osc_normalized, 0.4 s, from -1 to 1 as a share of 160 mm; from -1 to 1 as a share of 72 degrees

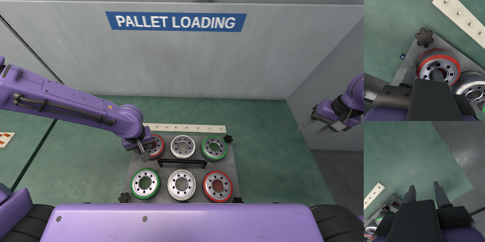R 372 -470 193, 0 0 -100, -56 -83 0, 48. L 332 152 109, 1 0 -100, 34 -94 0, 39. Base. Head 0 57. Camera 120 0 645, 54 0 -84, 0 -100 0

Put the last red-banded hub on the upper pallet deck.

[0.000, 0.000, 0.000, 0.000, 0.000, 0.000, -0.01, 0.000, -0.002, -0.013, 0.006, 0.003, -0.001, -0.11, 0.000, 0.000, 0.000, 0.000, 0.000]
